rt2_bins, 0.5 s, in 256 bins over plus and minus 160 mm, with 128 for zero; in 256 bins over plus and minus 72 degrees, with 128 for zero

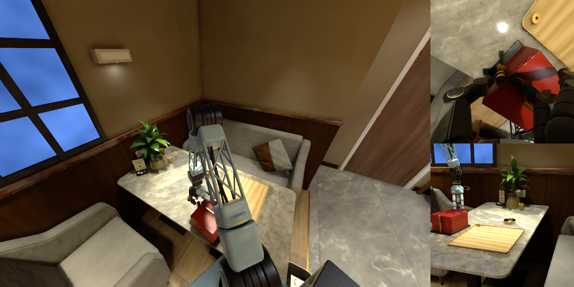R 599 -134 161, 0 0 -100, -56 -83 0, 33, tips 0 -30 176, 30 114 165, 0 27 178, -30 115 164. Base. Camera 12 150 1089, 67 -50 -55, -60 -80 0

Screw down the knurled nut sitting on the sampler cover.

0 128 128 128 128 128 139 200 128 128 128 128 131 126 128 128 128 128 131 126 128 128 128
